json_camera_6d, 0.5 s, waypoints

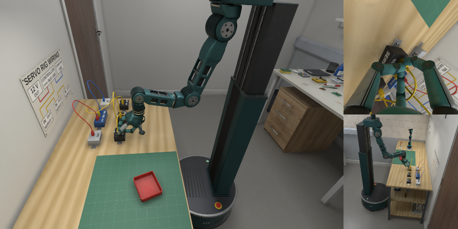R -269 90 975, -71 61 35, -70 -51 -50, 7, tips 0 4 141, 14 8 151, -13 8 151. Base. Camera 701, 6 -82 -57
{"arm": {"position": [-0.269, 0.090, 0.975], "rotation": [0.128, 0.599, -0.791, -0.695, -0.514, -0.502], "gripper": 0.007, "thumb": [0.000, 0.004, 0.141], "index": [0.014, 0.008, 0.151], "middle": [-0.013, 0.008, 0.151]}, "base": [0.000, 0.000, 0.000]}

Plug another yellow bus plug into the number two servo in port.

{"arm": {"position": [-0.265, 0.087, 0.972], "rotation": [0.129, 0.596, -0.793, -0.705, -0.507, -0.496], "gripper": 0.011, "thumb": [0.000, -0.001, 0.141], "index": [0.018, 0.011, 0.151], "middle": [-0.018, 0.011, 0.150]}, "base": [0.000, 0.000, 0.000]}
